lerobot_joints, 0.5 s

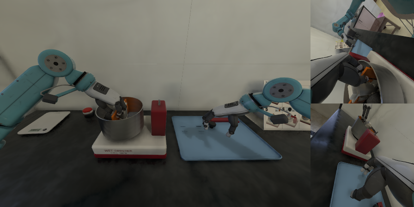R joints 93 64 -64 105 101 -72 -16, 511 -253 150, 0 0 -100, 54 84 0, 64, tips 15 7 125, 21 87 125, 4 86 125. L joints 91 41 -48 98 98 -88 -44, 531 157 216, 30 -1 -95, 6 100 1, 2, tips 16 -39 124, 21 -56 125, 5 -56 125. Torso joints 223. Base. Head 0 29. Camera 194 0 453, 87 0 -49, 0 -100 0
{"right_j1.pos": 92.7, "right_j2.pos": 63.9, "right_j3.pos": -64.4, "right_j4.pos": 105.5, "right_j5.pos": 101.1, "right_j6.pos": -72.5, "right_j7.pos": -16.2, "right_grip.pos": 67, "right_thumb_x.pos": 14.5, "right_thumb_y.pos": 7.0, "right_thumb_z.pos": 124.7, "right_index_x.pos": 20.6, "right_index_y.pos": 86.6, "right_index_z.pos": 125.4, "right_middle_x.pos": 4.2, "right_middle_y.pos": 86.2, "right_middle_z.pos": 125.2, "left_j1.pos": 91.1, "left_j2.pos": 41.4, "left_j3.pos": -47.6, "left_j4.pos": 98.0, "left_j5.pos": 98.2, "left_j6.pos": -87.8, "left_j7.pos": -43.5, "left_grip.pos": 2, "left_thumb_x.pos": 15.6, "left_thumb_y.pos": -39.0, "left_thumb_z.pos": 124.2, "left_index_x.pos": 21.1, "left_index_y.pos": -55.9, "left_index_z.pos": 125.3, "left_middle_x.pos": 4.7, "left_middle_y.pos": -56.3, "left_middle_z.pos": 124.8, "t1.pos": 223.4, "forward.pos": 0.0, "left.pos": 0.0, "turn_left.pos": 0.0, "pan.pos": 0.1, "tilt.pos": 29.4}

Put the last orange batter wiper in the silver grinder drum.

{"right_j1.pos": 92.8, "right_j2.pos": 63.9, "right_j3.pos": -64.4, "right_j4.pos": 105.5, "right_j5.pos": 101.1, "right_j6.pos": -72.5, "right_j7.pos": -16.2, "right_grip.pos": 67, "right_thumb_x.pos": 14.6, "right_thumb_y.pos": 6.5, "right_thumb_z.pos": 124.7, "right_index_x.pos": 20.5, "right_index_y.pos": 86.8, "right_index_z.pos": 125.4, "right_middle_x.pos": 4.3, "right_middle_y.pos": 86.8, "right_middle_z.pos": 125.2, "left_j1.pos": 89.0, "left_j2.pos": 42.0, "left_j3.pos": -47.8, "left_j4.pos": 99.2, "left_j5.pos": 97.3, "left_j6.pos": -86.4, "left_j7.pos": -44.1, "left_grip.pos": 0, "left_thumb_x.pos": 19.5, "left_thumb_y.pos": -65.3, "left_thumb_z.pos": 112.3, "left_index_x.pos": 19.7, "left_index_y.pos": -39.1, "left_index_z.pos": 117.9, "left_middle_x.pos": 4.8, "left_middle_y.pos": -47.7, "left_middle_z.pos": 120.7, "t1.pos": 223.4, "forward.pos": 0.0, "left.pos": 0.1, "turn_left.pos": 0.0, "pan.pos": 0.1, "tilt.pos": 29.4}
